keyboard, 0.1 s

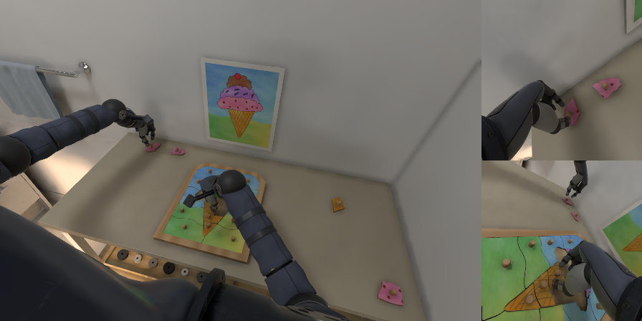R -76 627 464, -2 100 1, -50 -2 87, 16, tips 15 24 125, 15 66 125, 7 45 70, -10 40 63, -21 41 56. L -345 609 755, 0 100 1, -25 1 -97, 12, tips 15 -28 125, 15 -66 125, 6 -43 74, -10 -40 66, -21 -39 59. Base. Camera 656, 2 68 73, 100 -4 0

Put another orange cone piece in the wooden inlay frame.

R> x1 little 0 -2 2 L> x1
